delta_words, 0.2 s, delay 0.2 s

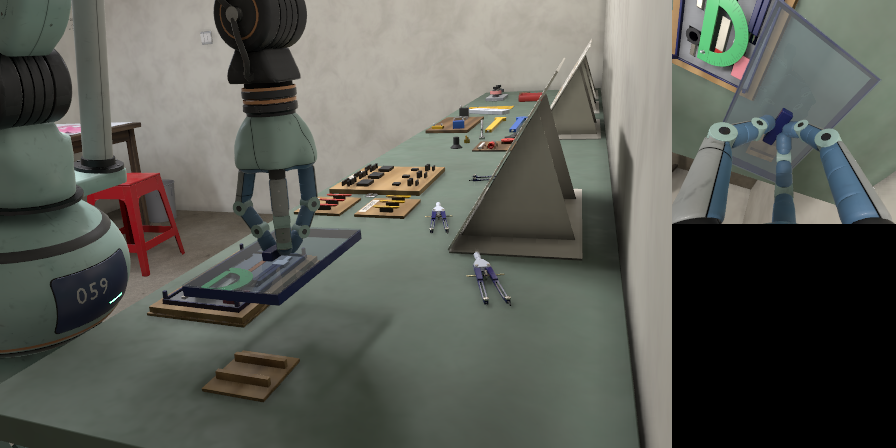R -76 212 663, 0 100 1, 91 0 -41, 7, tips 0 -20 147, 4 4 146, -8 4 144. Base. Camera 316, -2 28 96, 100 7 0

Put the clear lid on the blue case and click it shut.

R right 0 tipaway 0 close 7t500518492i488484489m508491494 B473519500
